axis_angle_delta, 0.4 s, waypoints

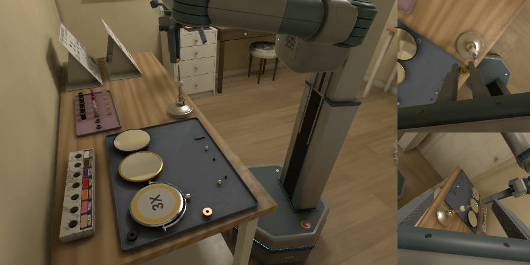R 435 -334 307, -10 94 -33, 61 32 72, 128. L 546 -81 266, -1 1 -100, -51 -86 0, 22. Base. Camera 561 920 614, -9 -81 -58, -99 11 0

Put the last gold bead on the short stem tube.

right position: 0.0 0.1 0.1; rotation: -0.96 -0.10 -0.24 0.2
left position: -1.0 -3.2 -1.7; rotation: -0.56 -0.20 -0.80 0.5; gripper: 0.0
base: 0.0 0.0 0.0
